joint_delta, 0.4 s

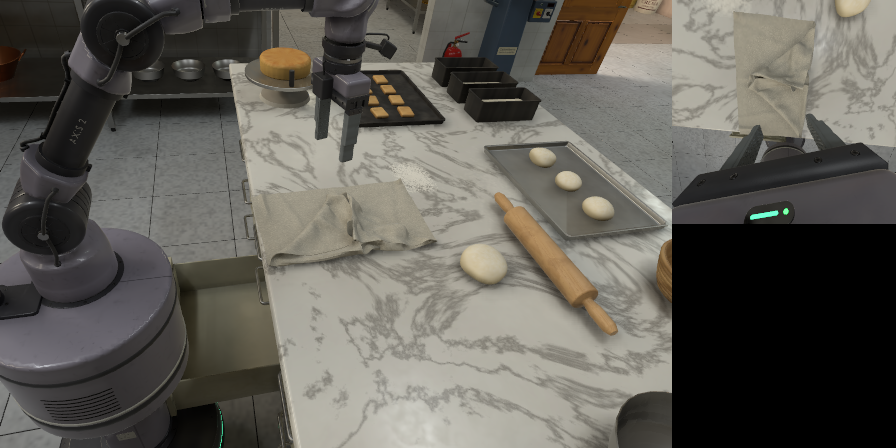R joints 87 25 63 -37 114 -54, 55 -490 1116, 1 0 -100, -95 -32 -1, 74. Torso joints 28. Camera -628 -283 1533, 72 -24 -65, -25 -97 9

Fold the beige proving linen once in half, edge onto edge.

R512562554579333227467
